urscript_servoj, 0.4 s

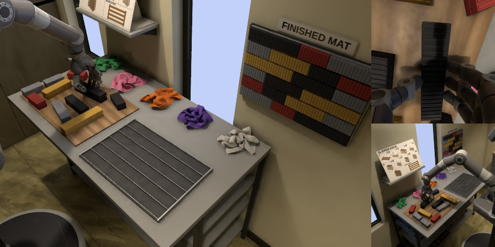R joints -33 46 2 86 -17 50 2, 594 364 66, 8 3 -100, 93 37 9, 39, tips 0 -31 175, 30 31 178, 0 31 178, -30 31 178. Torso joints 730. Base. Camera 292 -976 955, 42 62 -66, 83 -55 1
servoj([-0.5841, 0.7997, 0.0311, 1.5096, -0.2887, 0.8710, 0.0384])
rq_move(190)
set_thumb([0.000, -0.031, 0.175])
set_index([0.030, 0.031, 0.178])
set_middle([0.000, 0.031, 0.178])
set_ring([-0.030, 0.031, 0.178])
set_torso([0.730])
set_base([0.000, 0.000, 0.0000])

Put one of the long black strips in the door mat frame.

servoj([-0.5001, 0.7094, 0.0352, 1.5776, -0.2846, 0.8837, -0.0419])
rq_move(215)
set_thumb([0.000, -0.008, 0.167])
set_index([0.030, 0.017, 0.175])
set_middle([0.000, 0.019, 0.175])
set_ring([-0.030, 0.019, 0.175])
set_base([0.000, 0.000, -0.0001])
